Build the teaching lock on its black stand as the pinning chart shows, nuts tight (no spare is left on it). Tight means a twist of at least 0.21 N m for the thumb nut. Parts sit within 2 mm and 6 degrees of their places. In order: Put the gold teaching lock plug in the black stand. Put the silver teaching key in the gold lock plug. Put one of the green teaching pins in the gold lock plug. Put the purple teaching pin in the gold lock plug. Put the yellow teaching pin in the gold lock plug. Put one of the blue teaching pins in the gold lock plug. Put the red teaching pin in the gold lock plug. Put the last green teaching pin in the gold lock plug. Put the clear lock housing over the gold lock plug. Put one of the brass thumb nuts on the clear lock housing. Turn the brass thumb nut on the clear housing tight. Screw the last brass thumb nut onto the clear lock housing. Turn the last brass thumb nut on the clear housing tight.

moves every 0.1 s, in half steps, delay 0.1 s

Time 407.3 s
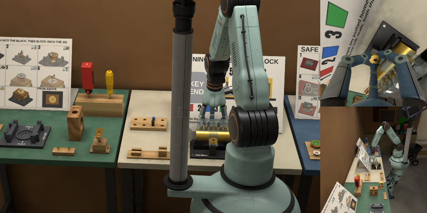C532 R552770659500600498493498400019t500486646i518509646m485510646e561633616

R504498498500522500500
R504498498500518500500i464483474m532480475
R504498498500512500500
Ri462485473m531479475
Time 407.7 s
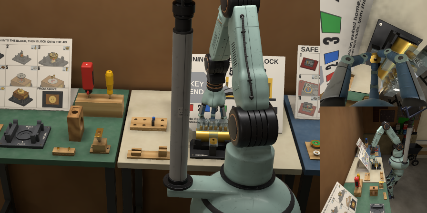C532 R552770659499600499479499402019t500486646i520507646m486511646e561633616

hold
hold
hold
hold
Ri462486473m530478475
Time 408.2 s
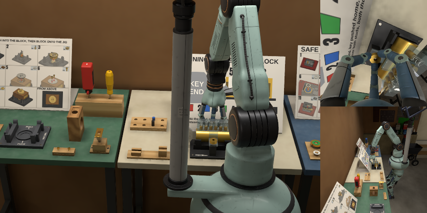C532 R552770659499600499478499402019t500486646i519508646m486511646e561633616

hold
hold
hold
hold
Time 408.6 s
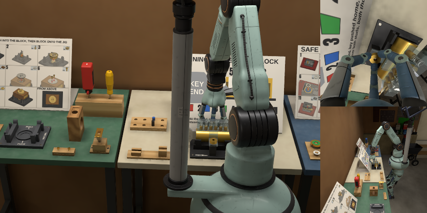C532 R552770659499600499478499402019t500486646i519508646m485510646e561633616

hold
Rt501526483i462486473
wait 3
Rt501526483i461487473
hold
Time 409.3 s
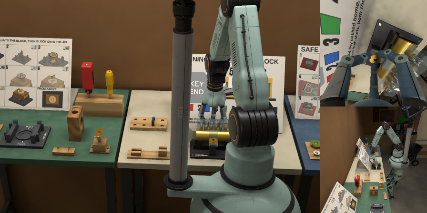C532 R552770659499600499478499402019t500486646i518509646m485510646e561633616

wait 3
Rt501526483i462486472
Rt501526483m531479476
Rt501526483
Rt501526483
Rt501526483i461486472m531479475
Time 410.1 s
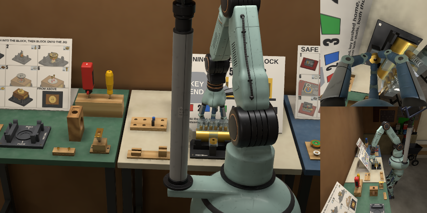C532 R552770659499600499479499402019t500486646i518510646m485510646e561633616

Rt501526483
Rt501526483
Rt502526483
Rt501520488i470486481m525483483
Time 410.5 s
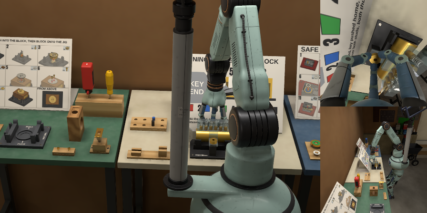C532 R552770659499600499479499402019t500486646i518510646m484509646e561633616

R502498498500500500500t500507497i488496495m509494496
R502498498500496500500t500499500i501501500m499500500
R502498500500490500500t500497500i502502500m498502500
R502500500500486500500t500496500i504503500m496502500
R502500500500482500500t500492500i505504500m496503500
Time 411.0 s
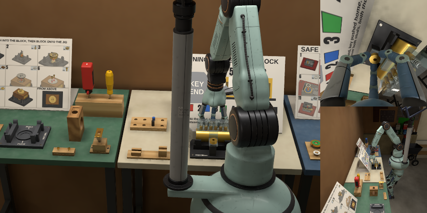C532 R552770659499600499484499401025t500483646i520511646m482511647e561632616

R500500500500478500500i503502500m496502499
R500500500500480500500i499500500m497501500
R500500500500484500500i498499500m499500500
R500500500500488500500m501500500
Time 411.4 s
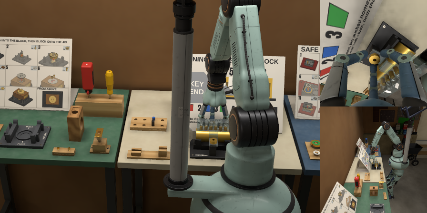C532 R552770659499600498498498400035t500475646i523513646m478513646e561632616

R500500500500492500500
hold
R500500498500498500500
hold
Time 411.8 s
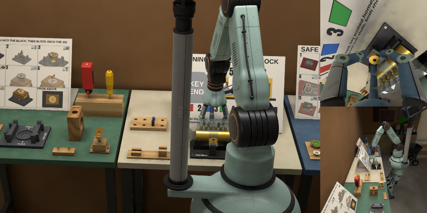C532 R552770659500600498503498400034t500475646i521512646m479513646e561632616

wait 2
Rt500505500i496498500m504497500
hold
Ri496498500
Rt500505500i496498500m499500500
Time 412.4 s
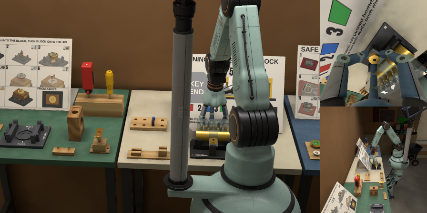C532 R552770659500600498504498400028t500479646i519511647m480512647e561632616

R500500502t500505500i499500500
Ri500500499
Rt500504498i493495497m508496497
Rt500514492i478487487m522488488
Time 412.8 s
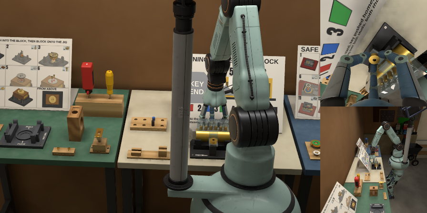C532 R552770659500600498504498400026t500483647i518511647m479512647e561632616

Rt500523485i468481477m532482478
Rt500518489i473484482m526486484
Rt500517490i474485483m525487485
hold
Rt500517491m526489485
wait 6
R500498500500504500500
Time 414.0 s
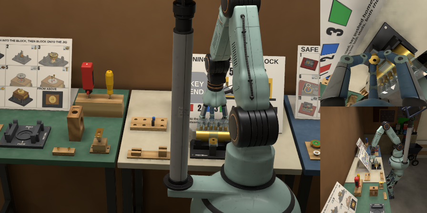C532 R552770659500600498504498400021t500485645i517509646m482509646e561633616

R500496500500508500500m527490485
R500498500500514500500
R500498500500520500500
R502498500500522500500
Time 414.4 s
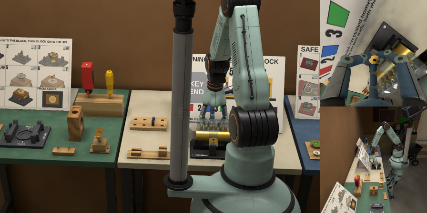C532 R552770659500600498498498400021t500485645i517509646m482510646e561633616

R502498500500522500500
R502498500500518500500t500518490i471485481m526487484
R502498500500514500500t500521487i467484477m528484481
R502496500500508500500t501524486i464484474m530481478
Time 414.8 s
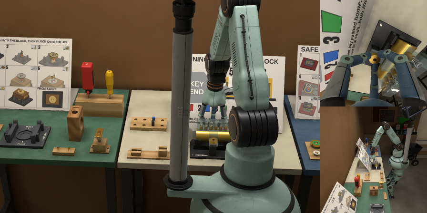C532 R552770659499600498482498402021t500485645i518508646m484512645e561633616

Rt501525484i462483472m531480476
Rt501525484m530480476
Rt501524485i463484473
hold
hold
Rt501524485i462485473m529479477
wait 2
Rt501524485i461485472
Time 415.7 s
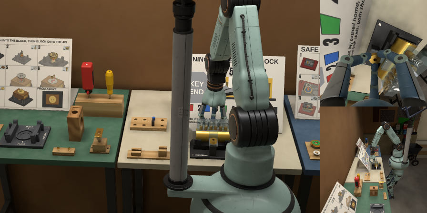C532 R552770659499600498479498402020t500485645i518508646m485511645e561633616

Rt501524485
Rt501524485
Rt501524485
Rt502524485i461486472
Rt502524485
Rt502524485m529479477
Rt502524485
Rt502524485
Rt502524485i461486471
Rt502524485
Rt502524485
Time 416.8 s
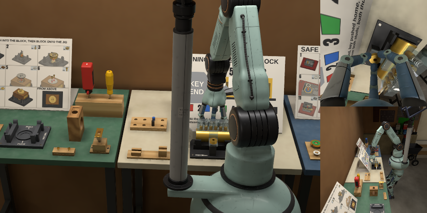C532 R552770659499600498479498402020t500486645i518509646m484510645e561633616

Rt502524485
Rt502524485
Rt502524485m530481477
Rt502524485
Rt502524485
Rt502523485
Rt502523485
Rt502523485
Rt502523485
Rt502523485
Rt502523485
Rt503523485i461486471
Rt503523485
Rt503523485
R502498498500504500500t503523486
R502498498500510500500t503523486
R502496498500514500500t503523486m529481478
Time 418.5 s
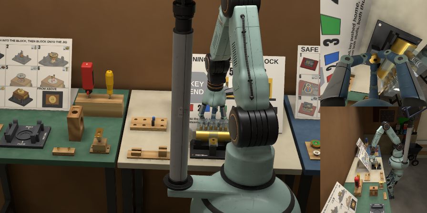C532 R552770659499600498478498402019t500486645i518509646m484510645e561633616

R504496498500514500500t503523486
R504496498500512500500t503523486
Rt503523486i460486470
Rt503523486
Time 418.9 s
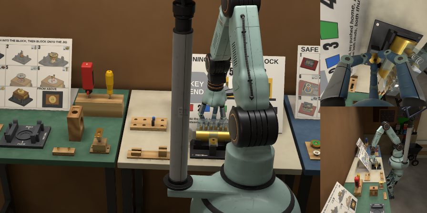C532 R552770659499600498470498405019t500486645i518509646m484510645e562633616

Rt503522486
Rt503522486
Rt503522486
Rt503522486
Rt503522486
Rt503522486
Rt503522486
Rt503522486
Rt503522487
Rt503522487
Rt503522487
Rt503522487
Rt503522486
Rt503522486i460487469
Rt503522486
Rt503522487m528481479
Rt504522487i460487470
Rt504522487
Rt504522487
Rt504522487
Rt504522487
Rt504522487
Rt504522487
Rt504522487
Rt504522487
Rt504522487
Rt504522487
Rt504522487
Rt504521487
Rt504521487
Rt504521487
Rt504521487i459487469
Rt504521487
R502498498500496500500t504521487
R502498498500486500500t504521487i460487470
R500496498500478500500t504521487i460487470
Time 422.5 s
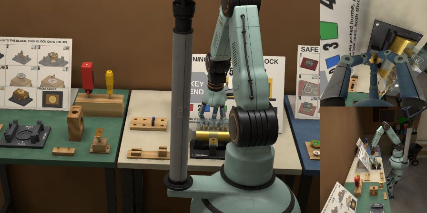C532 R553770659499600498471498404019t500486645i517509646m483510645e562633616

R500498498500476500500t504521487i459485468
R500498498500484500500t504521487i460483467m530484479
R500498498500494500500t503521487
Rt503522487i463481469m531487480
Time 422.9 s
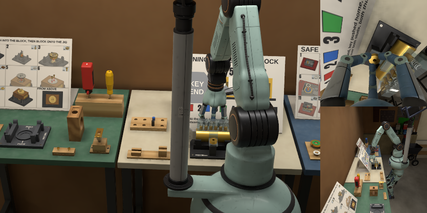C532 R553770659499600498486498401019t500485645i514513646m482506645e561633616

Rt503522487i464481470
Rt502519489i468483476m527488484
R500498500500498500500t501508496i485492492m512495495
R500496500500492500500t500499500i500501500m499500500
R498496500500492500500t500497500i502501500m498501500
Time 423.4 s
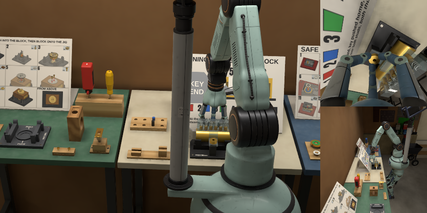C532 R553770659499600498489498401021t500485645i514513646m481507646e561632616

R498494502500492500500t500496500i503502500m497502500
R500486502500494500500
R500476502500496500500
R500464502t500498500m501500500
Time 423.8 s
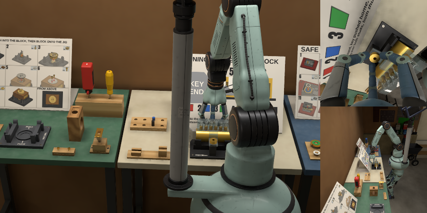C532 R553767659499600498494498400028t500481645i517515646m478508646e562632615

R500452500t500497500i502499500m501502500
R500446498500498498500t500496501i503498500m501503500
R500446498502498498500
R502454498502500500500t500498501
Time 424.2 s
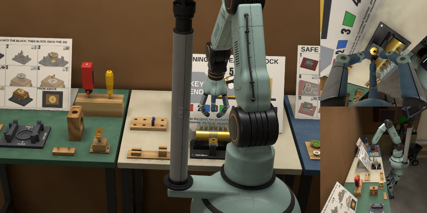C532 R552757659500600499496499400031t500477646i519513646m479511646e563627608

R502468498i502499500
R502482500t500499500m500501500
R500494500
hold
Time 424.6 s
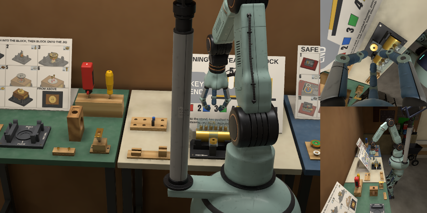C532 R553751659500600500495500400033t500476647i521512646m479512646e564623602

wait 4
R500502502
hold
hold
hold
R502490494502502500500t500490500i509505500m491505500
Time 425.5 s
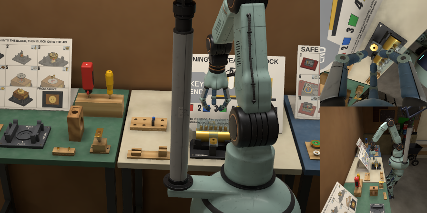C532 R553751659500600499495499400033t500475646i522512646m479512646e564624603

R503480490502506500500t500478500i519511500m481511500
R505470484500508500500t500473500i523514500m477514500
R507460478498510500500
R506450472500514500500m490506500
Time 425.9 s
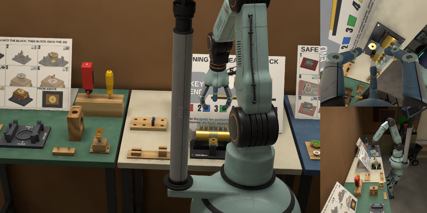C532 R553747657500600500492500400068t500457647i536521647m464521647e564621598

R508440468500516500500t500497500i504502500
R510436463498518500500
R512438465498518500500
R510448469498514500500
